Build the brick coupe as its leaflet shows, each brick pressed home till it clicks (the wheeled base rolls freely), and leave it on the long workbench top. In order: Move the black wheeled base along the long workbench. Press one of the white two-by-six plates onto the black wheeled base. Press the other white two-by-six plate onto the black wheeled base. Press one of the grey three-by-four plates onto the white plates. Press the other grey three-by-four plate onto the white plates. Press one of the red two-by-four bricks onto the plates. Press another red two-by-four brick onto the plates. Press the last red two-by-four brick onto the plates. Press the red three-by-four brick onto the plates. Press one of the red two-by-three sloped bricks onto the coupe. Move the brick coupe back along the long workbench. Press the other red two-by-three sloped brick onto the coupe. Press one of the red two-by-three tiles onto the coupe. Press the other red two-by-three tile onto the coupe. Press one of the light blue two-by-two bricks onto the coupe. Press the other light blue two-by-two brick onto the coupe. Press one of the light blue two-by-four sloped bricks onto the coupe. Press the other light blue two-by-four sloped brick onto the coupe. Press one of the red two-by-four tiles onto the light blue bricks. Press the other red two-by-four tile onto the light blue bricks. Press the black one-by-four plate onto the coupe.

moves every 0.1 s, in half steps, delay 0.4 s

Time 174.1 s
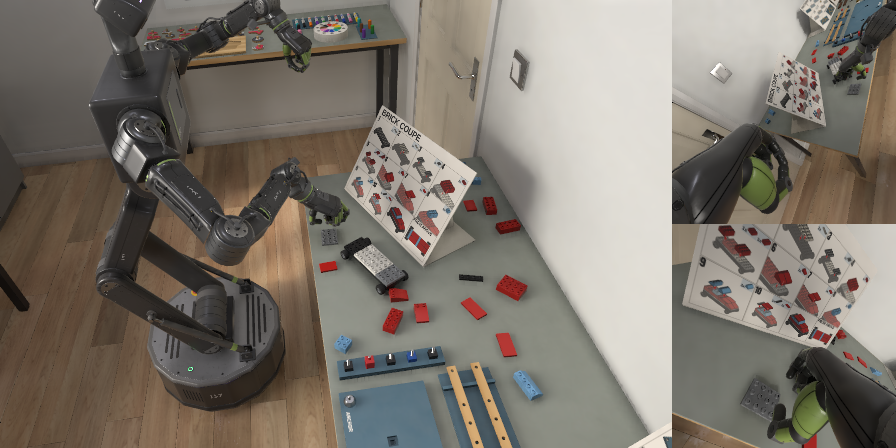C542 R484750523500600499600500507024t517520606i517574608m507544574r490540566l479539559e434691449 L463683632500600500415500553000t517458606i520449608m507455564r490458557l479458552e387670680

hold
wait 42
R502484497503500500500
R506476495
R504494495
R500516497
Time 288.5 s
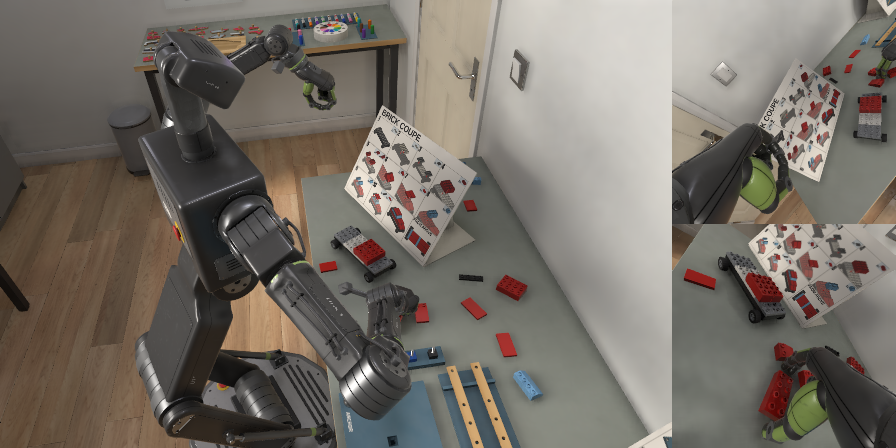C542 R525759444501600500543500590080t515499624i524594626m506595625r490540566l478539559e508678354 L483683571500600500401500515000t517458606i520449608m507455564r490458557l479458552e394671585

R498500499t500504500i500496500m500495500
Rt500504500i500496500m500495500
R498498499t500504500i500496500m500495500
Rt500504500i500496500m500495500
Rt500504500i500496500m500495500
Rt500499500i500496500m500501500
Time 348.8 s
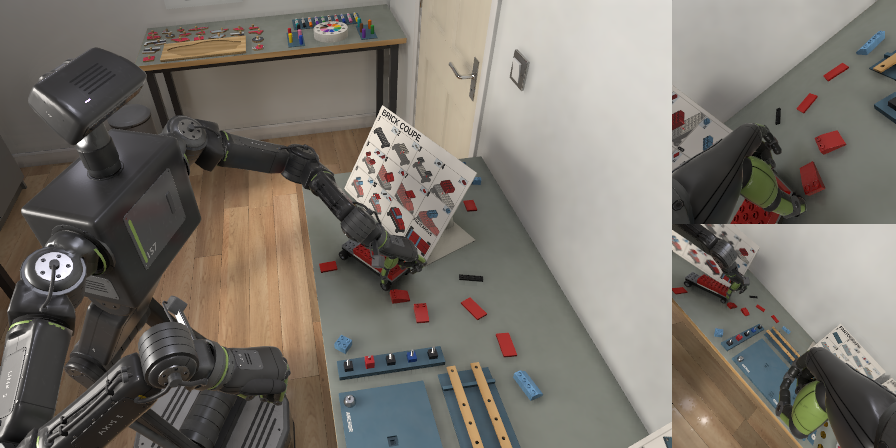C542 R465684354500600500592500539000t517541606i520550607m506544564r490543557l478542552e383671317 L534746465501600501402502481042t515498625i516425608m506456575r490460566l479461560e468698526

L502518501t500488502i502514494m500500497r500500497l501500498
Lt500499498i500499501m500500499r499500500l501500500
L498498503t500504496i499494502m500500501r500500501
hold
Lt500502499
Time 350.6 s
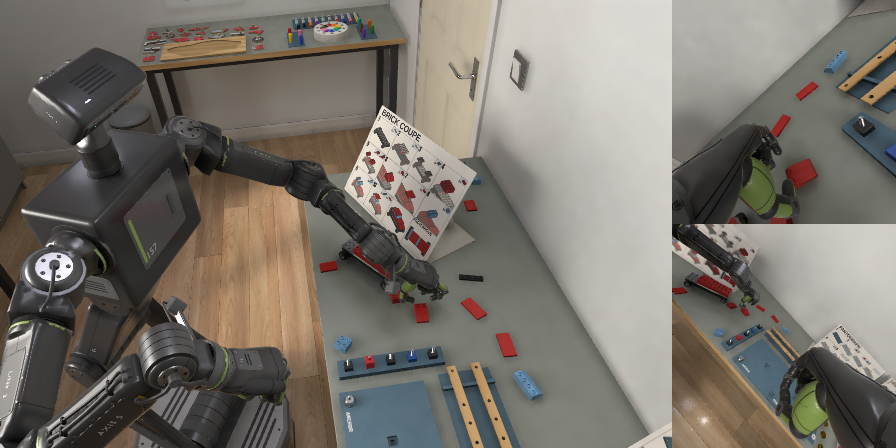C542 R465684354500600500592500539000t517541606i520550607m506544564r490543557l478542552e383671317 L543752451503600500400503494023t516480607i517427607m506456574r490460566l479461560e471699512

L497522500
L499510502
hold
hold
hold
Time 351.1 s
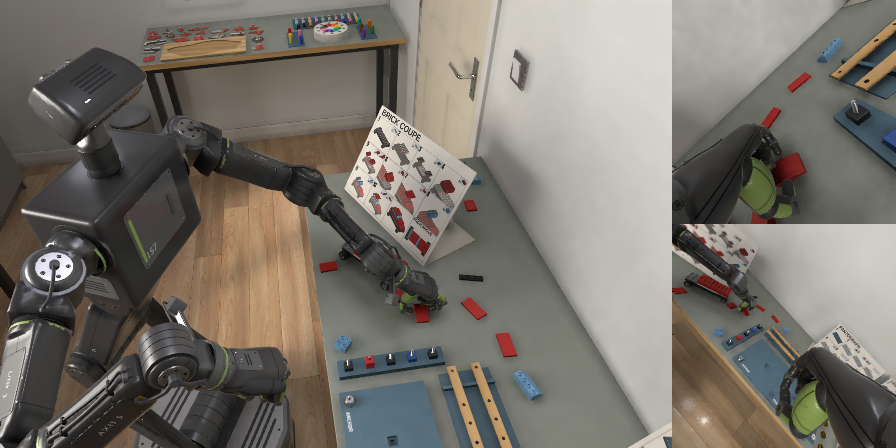C542 R465684354500600500592499539000t517541606i520550607m506544564r490543557l478542552e383671317 L543762450503600500400503495023t516480607i517427607m506456574r490460566l479461560e470702509

hold
Lt501495500i501505501
hold
Li501505500
Lt500498500i500505500
Lt500501499i500503499
Lt500497498i501505497m500500497r500500497l500500498
Lt500492497i501508496
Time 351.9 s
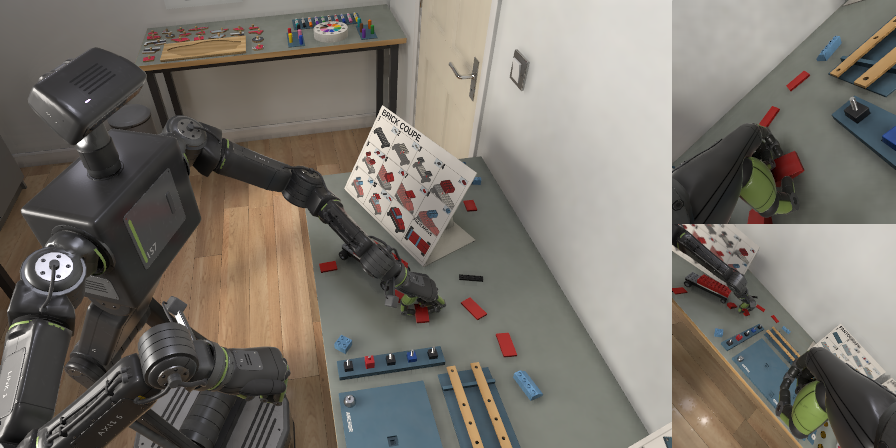C542 R465684354500600500592500539000t517541606i520550607m506544564r490543557l478542552e383671317 L543763450503600500400503495017t517476607i517431608m506456574r490460566l479461560e470702509

Lm500500497r500500497l501500497
Lt501490497i502510497m500500497r500500497
Lm500500497r500500497l501500498
Lm500500497r500500497l500500498
L497482500500502500500m500500497r500500497l500500498
L497460500500508500500
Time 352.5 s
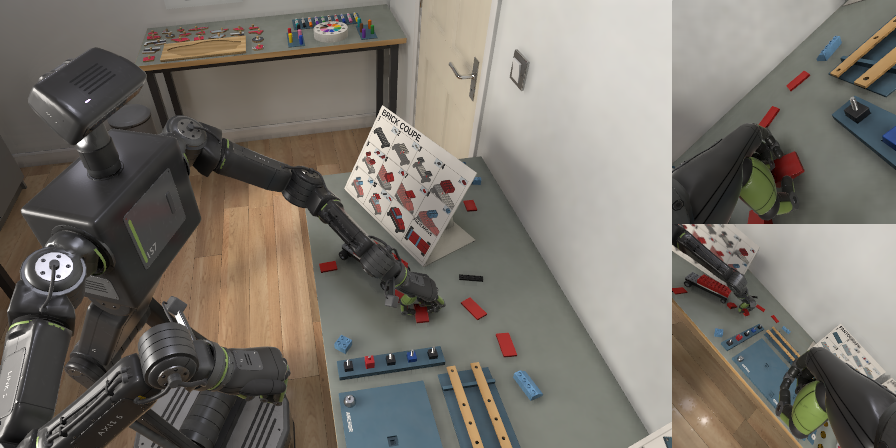C542 R465684354500600500592500539000t517541606i520550607m506544564r490543557l478542552e383671317 L543763450503600500400503495015t517475606i517433607m506456571r490460563l479461557e470702509

L499444502500518500500m500500497r500499497l500499498
L497436500500528500500
L499430502500534500500m500499497l500499498
L498428503500536500500e512462534
L499428502499536502500r499499499l500499499e513456532
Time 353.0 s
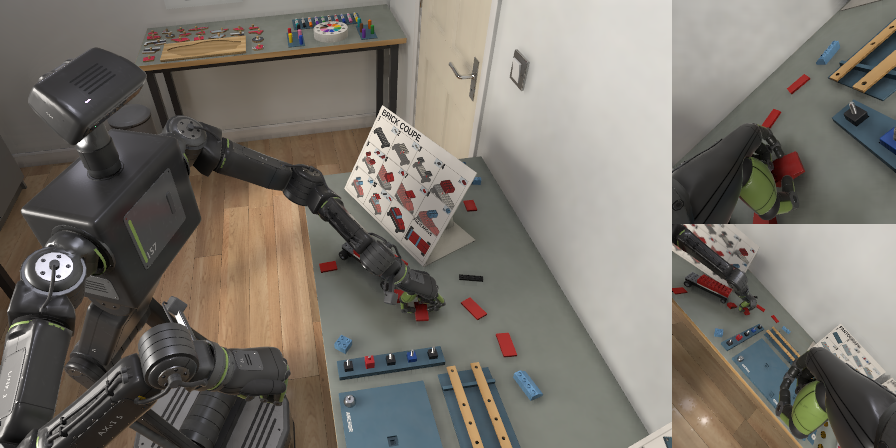C542 R465684354500600500592500539000t517541606i520550607m506544564r490543557l478542552e383671317 L543759450503600500400503497015t517475607i518433608m506456566r491460559l479460554e470701511

L499428502499536502500e512462524
L499430502500538500500e510466520
L499430504500538500500r500498499
L495432514499536502500
L486436522499536502500
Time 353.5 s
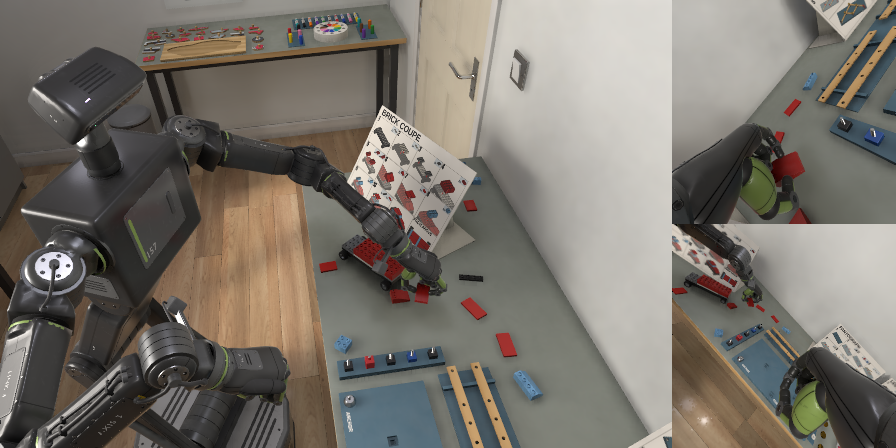C542 R465684354500600500592499539000t517541606i520550607m506544564r490543557l478542552e383671317 L543740450503600499404503528016t517475607i518433608m506455563r490459557l478459551e473692520

L475450536500536500500
L465466549500536500500
L458482556499536502500
L455492556499536502500
L455498556500538500500
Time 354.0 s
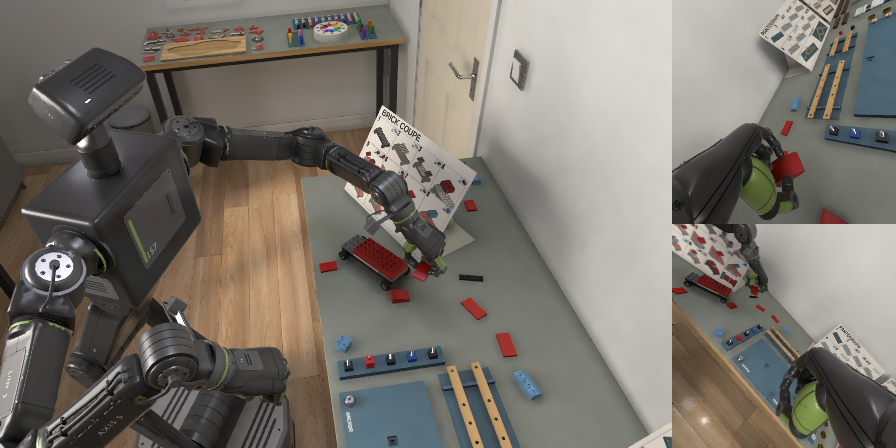C542 R465684354500600500592500539000t517541606i520550607m506544564r490543557l478542552e383671317 L542722452502600499420503560016t517475607i518433608m506455563r490457556l478458551e474683527

L455500556500538500500
L455502556500536503500
L457500557500536503500
L458500556502536501500
L458502556500536500500
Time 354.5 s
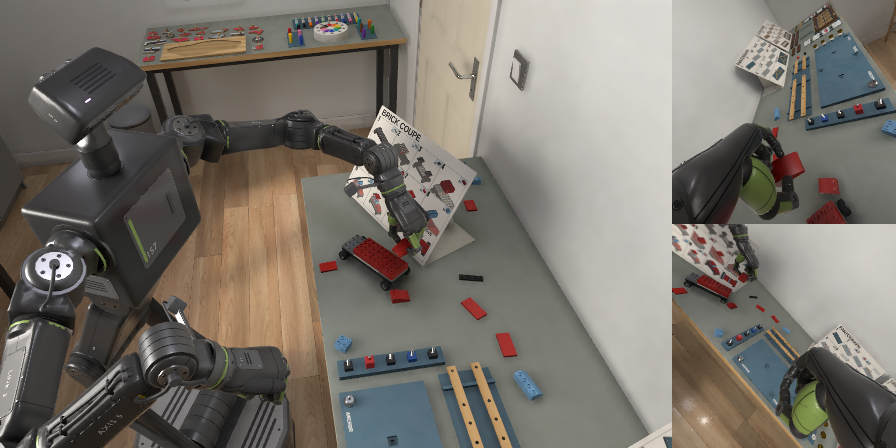C542 R465684354500600500592499539000t517541606i520550607m506544564r490543557l478542552e383671317 L531717466502600498445503584016t517475607i518433608m506455563r490457556l478458551e467680543

L456500555499538502500
L458498556500538503500
L458500556502536501500
L458500556502536501500
L456500555502538501500e479484521
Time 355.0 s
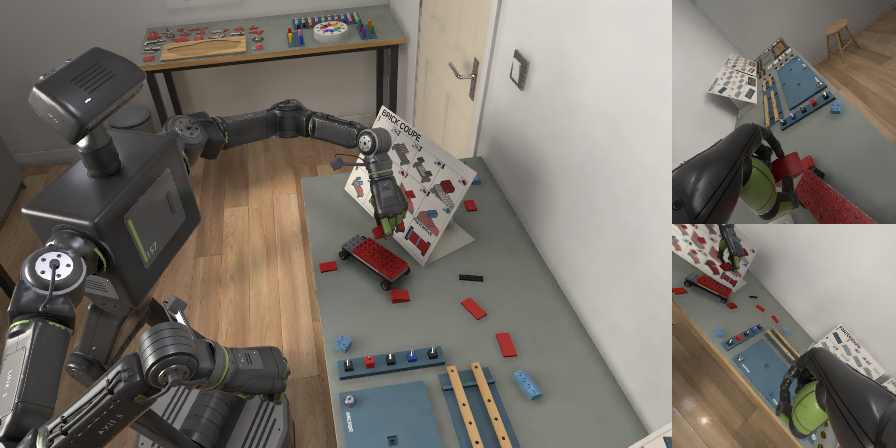C542 R465684354500600500592500539000t517541606i520550607m506544564r490543557l478542552e383671317 L520718481501600497477503597016t517475607i518433608m506455563r490457556l478458551e458679554

L456500555500536500500
L456500555500536500500
L456500555502538501500
L461504555502536501500
L462512554502536501500
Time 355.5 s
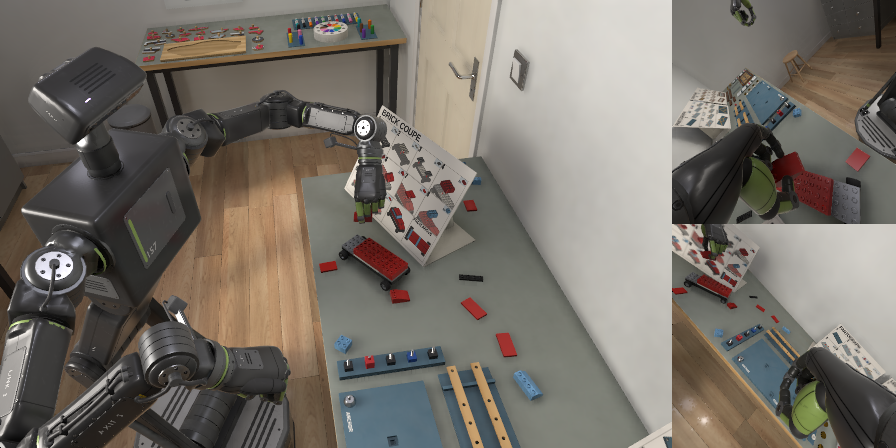C542 R465684354500600500592500539000t517541606i520550607m506544564r490543557l478542552e383671317 L508718496500600497512503599016t517475607i518433608m506455563r490457556l478458551e452675561

L467530543502536501500
L473546529500536500500
L482560517500538500500
L492566507502538501500
L497566500502534501500
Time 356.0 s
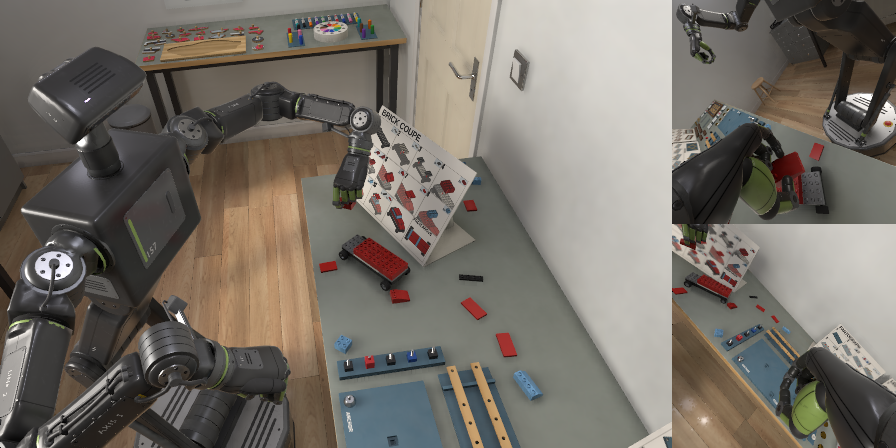C542 R465684354500600500592500539000t517541606i520550607m506544564r490543557l478542552e383671317 L497720511499600498546502589016t517475607i518433608m506455563r490457556l478458551e446672566

L498560499500532500500
L497550500500524500500
L496542499501514498500
L496526499501508498500
hold
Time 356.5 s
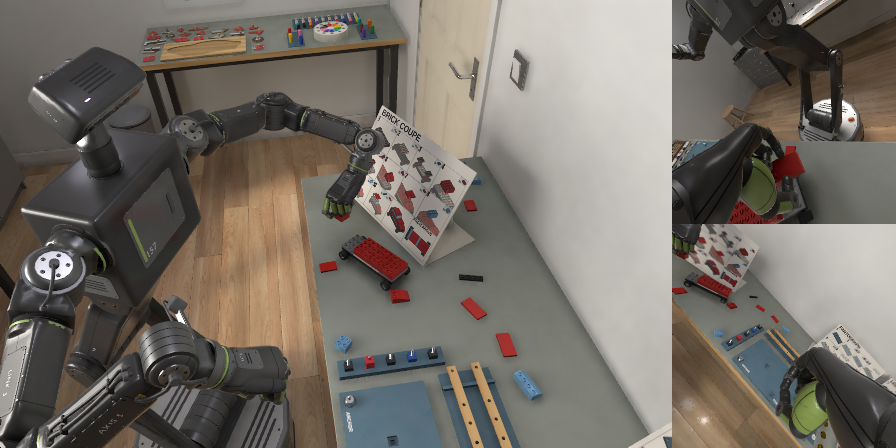C542 R465684354500600500592500539000t517541606i520550607m506544564r490543557l478542552e383671317 L493736516498600498573503568016t517475607i518433608m506455563r490457556l478458551e449678562

hold
hold
hold
R497498500
hold
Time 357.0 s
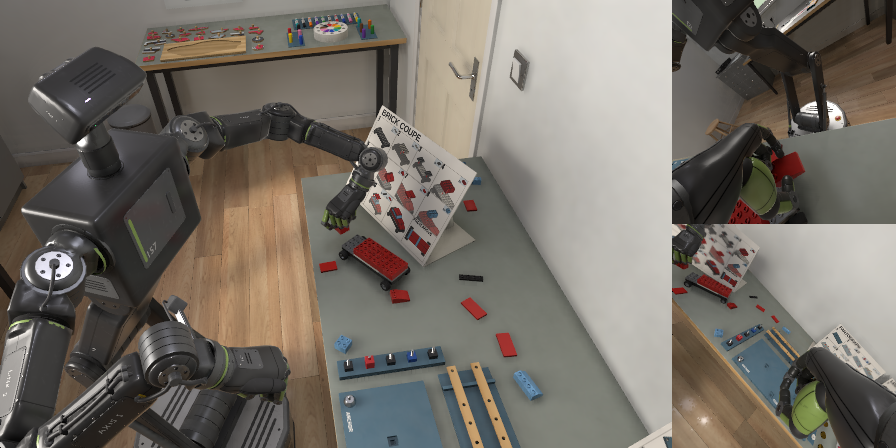C542 R465684354500600500592500539000t517541606i520550607m506544564r490543557l478542552e383671317 L493746516498600498582502558016t517475607i518433608m506455563r490457556l478458551e451683558

L498498499
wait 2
L501498496500498500500
L511498478500492500500e514500488
L521500463500486500500
L522500461500486500500
L518500466500488500500
L514500475500490500500
L510500480498492499500
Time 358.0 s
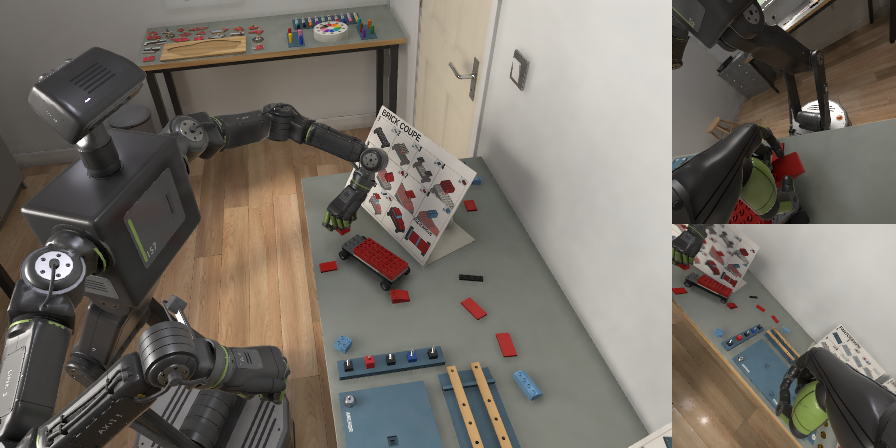C542 R465683354500600500592500539000t517541606i520550607m506544564r490543557l478542552e383671317 L494746514498600499580502560016t517475607i518433608m506455563r490457556l478458551e452683557

L507500488t502490496i501510496
L503500492500498500500
L501508496
L498516499
L497518500
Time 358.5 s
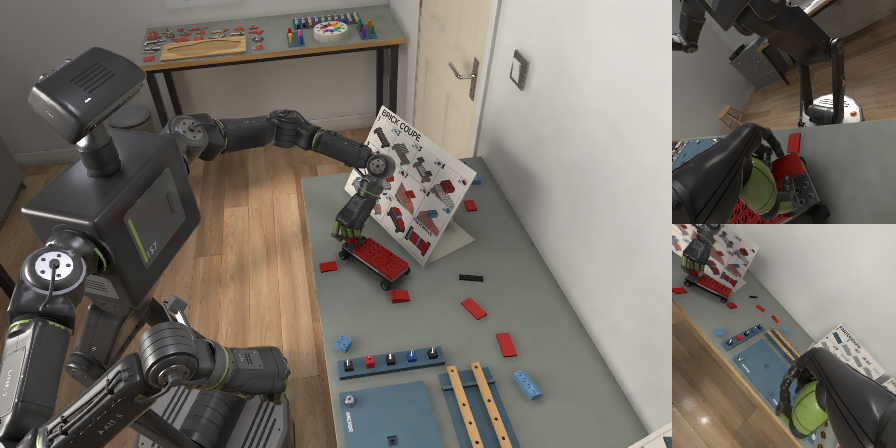C542 R465684354500600500592500539000t517541606i520550607m506544564r490543557l478542552e383671317 L499746505498600498573503568016t517475607i518433608m506455563r490457556l478458551e456686553

L499514502
L499508502
hold
hold
hold
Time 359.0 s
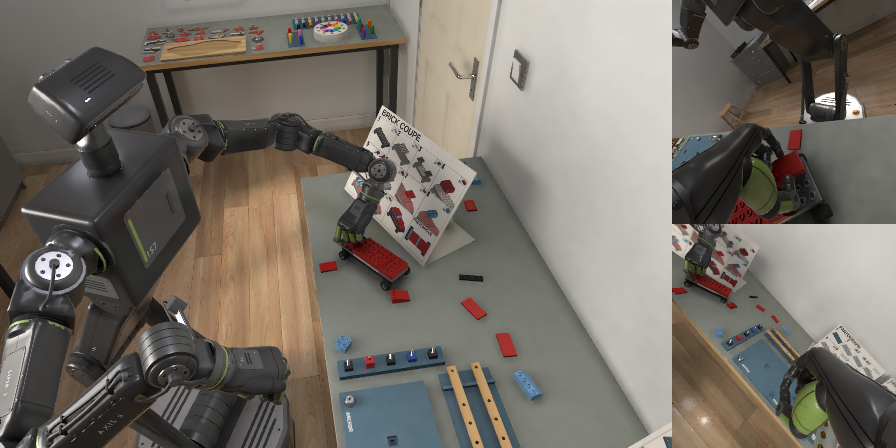C542 R465684354500600500592500539000t517541606i520550607m506544564r490543557l478542552e383671317 L500750504498600498572503569016t519475607i518433608m506455563r490457556l478458551e457687551

hold
L497498500500502497500
L498498499496508495500
L498498499495508496500
L498500499
L500500497
L500500497
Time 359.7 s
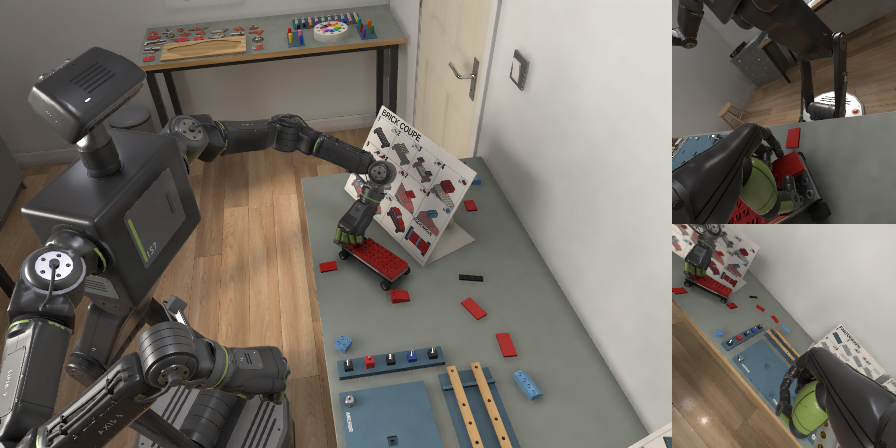C542 R465684354500600500592500539000t517541606i520550607m506544564r490543557l478542552e383671317 L500751504499600498573502568016t519475607i518433608m506455563r490457556l478458551e457688551

L501500498
L501500498
L501502498t500490496
L498504499
L497504500
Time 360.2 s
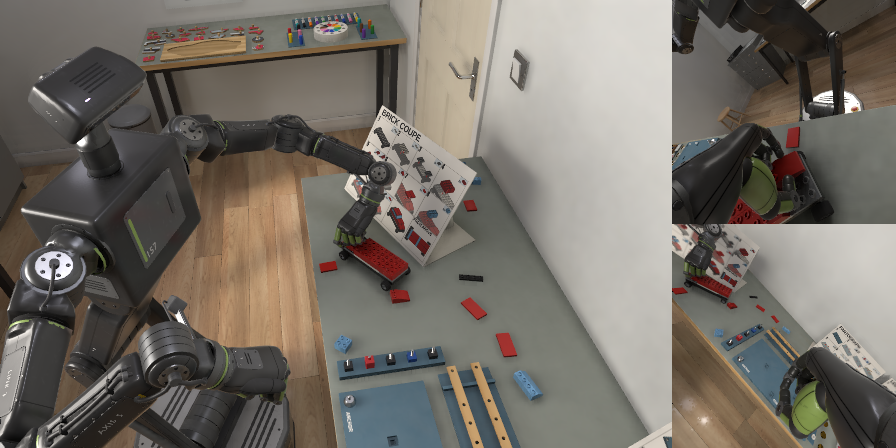C542 R465684354500600500592500539000t517541606i520550607m506544564r490543557l478542552e383671317 L501751503500600496575503566016t519475607i518433608m506455563r490457556l478458551e457688550

L497498500
hold
hold
hold
hold
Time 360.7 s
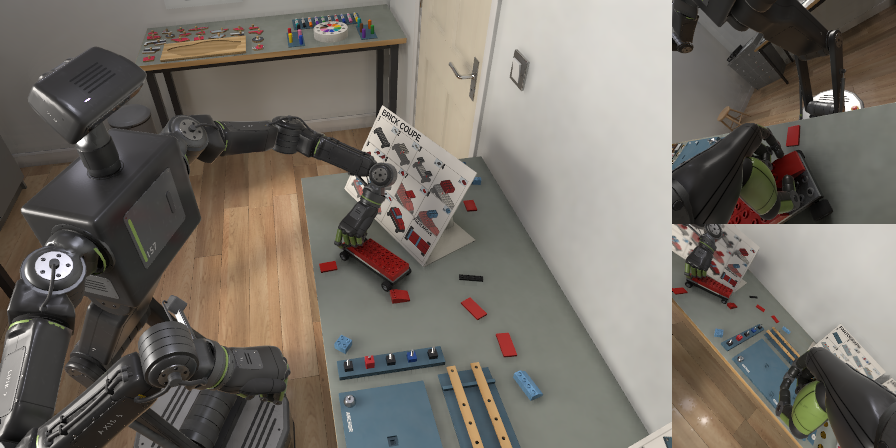C542 R465684354500600500592500539000t517541606i520550607m506544564r490543557l478542552e383671317 L501752503500600496575503566016t518475607i518433608m506455563r490457556l478458551e457689550

hold
hold
Lt499495498i500506498
Lt500499500i500501500
L497496500t500502500i500498500
Lt500503500i500497500
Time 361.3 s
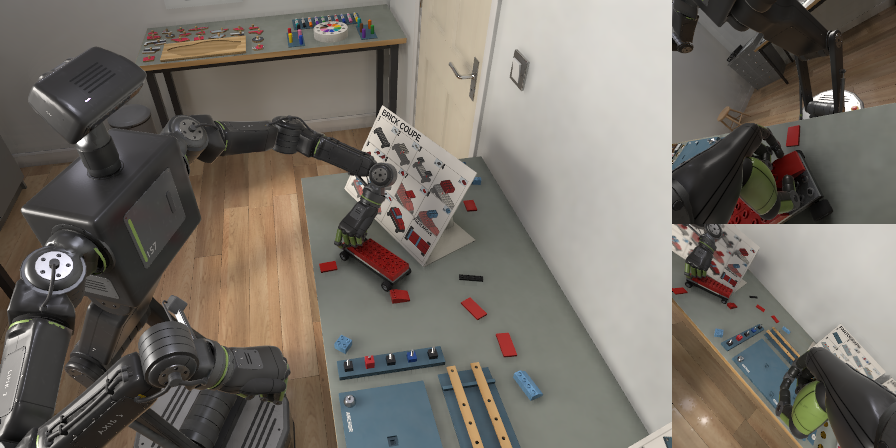C542 R465684354500600500592500539000t517541606i520550607m506544564r490543557l478542552e383671317 L501752503500600496575503566016t518475607i518433608m506455563r490457556l478458551e457689550

hold
Lt500501500i500498500m500500501r500501501l500500501
L499496502t500499500m500501505r500502504
L497488500t499498499m500500506l501502505
L498480499i499501499m500500506r500501506l500501503
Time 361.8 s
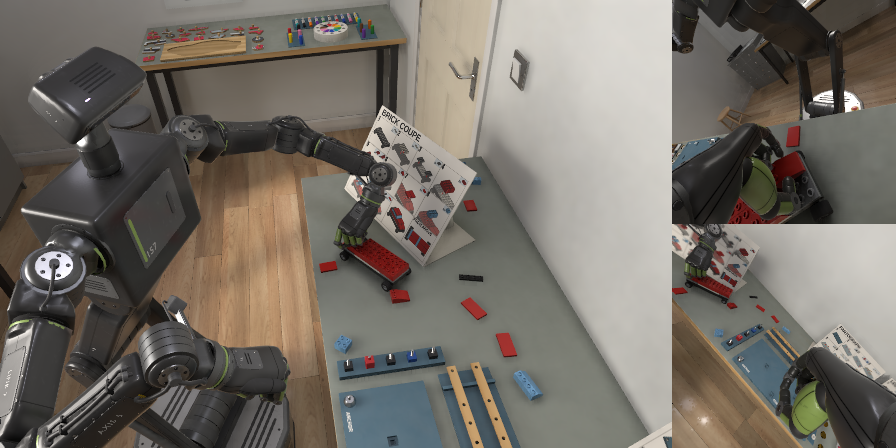C542 R465684354500600500592500539000t517541606i520550607m506544564r490543557l478542552e383671317 L501752503500600496575503566020t518478607i517430608m506455563r490457556l478458551e457689550

L498480499m500500506l501503504
L498484499m500501505r500500502l501502503
Lr500500502l501501503
L499496502r500500502
Lr500500502
Lr500500502l500499501
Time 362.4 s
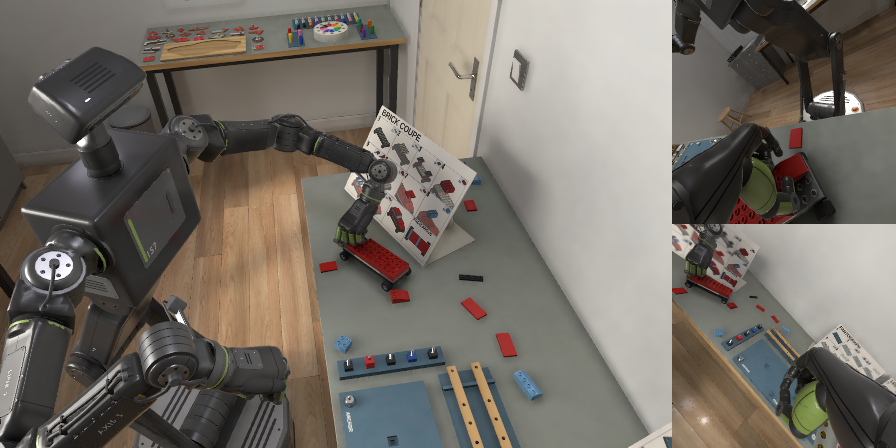C542 R465684354500600500592500539000t517541606i520550607m506544564r490543557l478542552e383671317 L501749503500600496575503566018t517476606i517430608m506456571r490459562l478460556e457688551

Lt500490500i501511500r500501502
Lt500495499i501505498r500501500
Lt500499500i500503500r500501500
Lt500495500i500502500
Lt501493497i502511496m500500498r500499498l500500499
